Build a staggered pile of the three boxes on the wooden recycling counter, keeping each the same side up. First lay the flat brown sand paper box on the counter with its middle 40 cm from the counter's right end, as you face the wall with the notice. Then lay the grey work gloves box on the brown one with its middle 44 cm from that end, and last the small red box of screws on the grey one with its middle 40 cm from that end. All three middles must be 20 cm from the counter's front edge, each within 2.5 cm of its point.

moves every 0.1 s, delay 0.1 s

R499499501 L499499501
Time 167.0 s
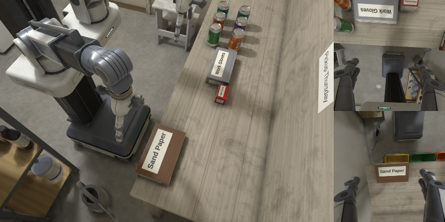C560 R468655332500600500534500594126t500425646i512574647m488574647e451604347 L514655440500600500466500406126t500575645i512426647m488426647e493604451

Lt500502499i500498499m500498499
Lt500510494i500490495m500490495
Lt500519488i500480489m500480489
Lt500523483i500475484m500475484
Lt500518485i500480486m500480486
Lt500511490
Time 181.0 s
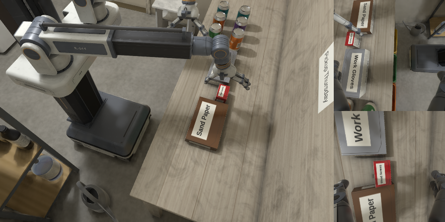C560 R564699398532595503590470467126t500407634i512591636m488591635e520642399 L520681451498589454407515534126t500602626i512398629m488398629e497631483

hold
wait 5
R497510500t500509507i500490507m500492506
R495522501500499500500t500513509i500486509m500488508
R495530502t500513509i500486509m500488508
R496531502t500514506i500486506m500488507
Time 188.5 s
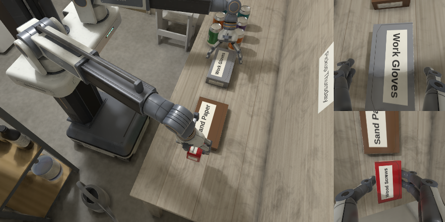C560 R525690320532595504590470468045t500465645i512528646m488527646e485634333 L569711445498589454407515534126t500583641i512419642m488418642e546656477

L498518500
L498514500
L499508500
hold
hold
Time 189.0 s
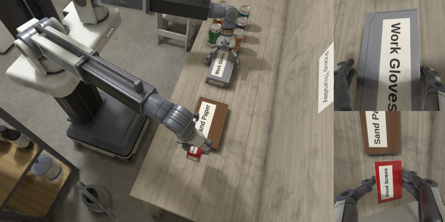C560 R525690320532595504590470468045t500465645i512528646m488527646e485634333 L569718445498589454407515534126t500583641i512419642m488418642e546661477

hold
Lt500491505i500508505m500507505
Lt500487505i500511505m500511505
Lt500488504i500512504m500512504
Lt500492501i500512501m500513501
Lt500498500i500512500m500513500
Lt500499500i500511500m500512500
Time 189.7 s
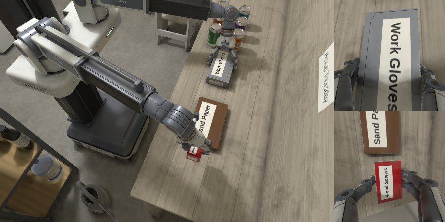C560 R525690320532595504590470468045t500465645i512528646m488527646e485634333 L569718445498589454407515534119t500569646i512433647m488433647e545661476

Lt500497500i500512500m500499500
Lt500490500i500499500m500496500
R499497501
Lt500490503i500510501m500513501
Lt500481504i500526501m500525501
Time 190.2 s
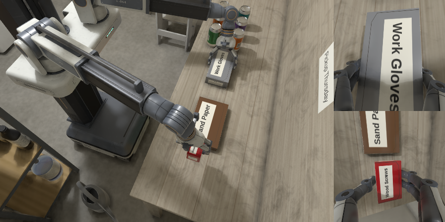C560 R525690320532595504590470468045t500465645i512528646m488527646e485634333 L569718445498589454407515534110t500564645i512437646m488435647e545661476

Lt500470503i500537500m500533501
L498493500t500467502i500532500m500525501
L498484499t500463500i500532499m500525500
R499498501 L496474492m500523499
L493468480
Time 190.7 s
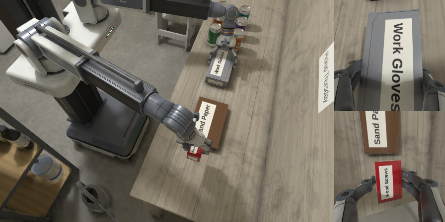C560 R525690320532595504590470468045t500465645i512528646m488527646e485634333 L569714444498589454407515534103t500564646i512443647m488445647e545657475

L490471468t500464500m500524499
L488477459
L485483453
L483487452
L482491453
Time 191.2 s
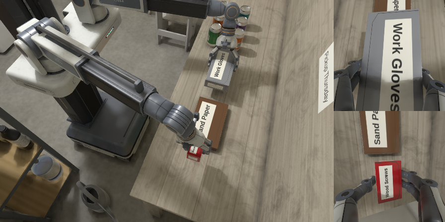C560 R525690321532595504590470468045t500465645i512528646m488527646e485634334 L564703427498589454407515534103t500564646i512443647m488444647e541649461

L482495453
L483498453
L483499452
L483498452
L483498451
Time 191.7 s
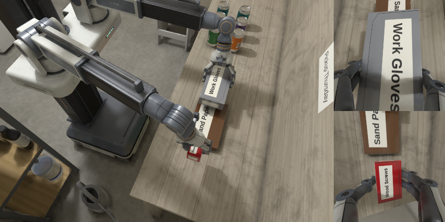C560 R525690320532595504590470468045t500465645i512528646m488527646e485634334 L554702399498589455407515534103t500564646i512443647m488444647e532647435

L484499453
L485501455
L488503464
L492507477
L496507489
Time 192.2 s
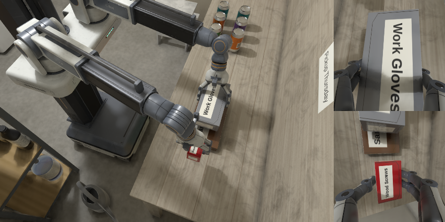C560 R525690320532595504590470468045t500465645i512528646m488527646e485634334 L547703376498589455407515534103t500564646i512443647m488444647e527649417

R499497501
hold
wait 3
L499497502
hold
hold
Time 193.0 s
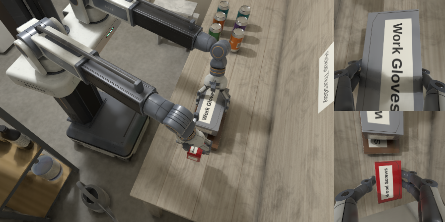C560 R525690320532595504590470468045t500465645i512528646m488527646e485634333 L547705374498589454407515534103t500564646i512443647m488444647e527650417

L499498501500501500500
hold
hold
L500503501
L500509501
L500512501
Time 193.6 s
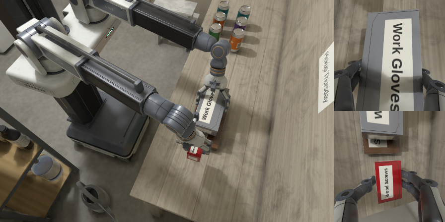C560 R525690320532595504590470468045t500465645i512528646m488527646e485634333 L547706374497589454407515535103t500564646i512443647m488444647e527652416

L499510501
L499506501
hold
hold
hold
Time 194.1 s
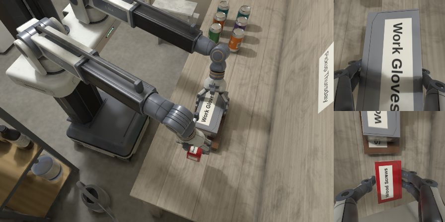C560 R525690320532595504590470468045t500465645i512528646m488527646e485634333 L547710374497589454407515535103t500564646i512443647m488444647e527655416

L499499500t500482502i500516501m500513501
L499498500t500500501i500500501m500500501
L499496500t500501500i500499500m500498500
L499493501t500502500i500498500m500498500
L500485501t500502500i500497500m500497500
R499496502 L500475503t500506500i500492500m500491500
R501493508 L500465508503499500500t500510499i500485499m500484499
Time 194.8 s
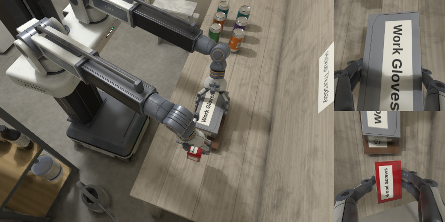C560 R525690320532595504590470468045t500465645i512528646m488527646e485634334 L547707374497589454407515535112t500568645i512439647m488440647e527650416

R505491516 L499460515506499500500t500512497i500485497m500483497
R510492527 L499461526509499500500t500507498
R515495536 L499466536512500499500m500495498
R517497542 L499473542514499500500
R517497545 L498479545515499500500i500499500
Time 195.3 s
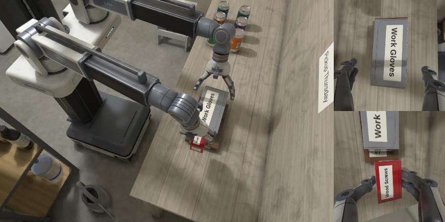C560 R530688333532595503590470468045t500465645i512528646m488527646e490633346 L547688387499595468407511535126t500580643i512423644m488422644e526632421

R516497546 L498485548515499500500
R517497545 L498490550515499500500t500499500
R517499542 L499494549514499500500
R515501538 L499496544513499500500
R510505527 L499497535509500500500
